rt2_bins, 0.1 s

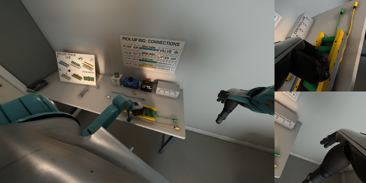R 459 -114 347, 0 0 -100, 100 0 0, 96, tips 15 -12 123, 21 106 124, 4 106 125. L 383 237 70, 0 0 -100, -94 33 0, 22, tips 15 -28 124, 24 -63 126, 6 -66 125. Base. Head 35 47. Camera 103 46 667, 56 39 -73, 57 -82 0

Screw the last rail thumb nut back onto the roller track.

0 128 128 128 128 128 128 0 128 128 128 128 128 128 128 128 128 128 128 128 129 129 106 242 128 126 127 128 129 127 128 129 128 128 128 128 128 128
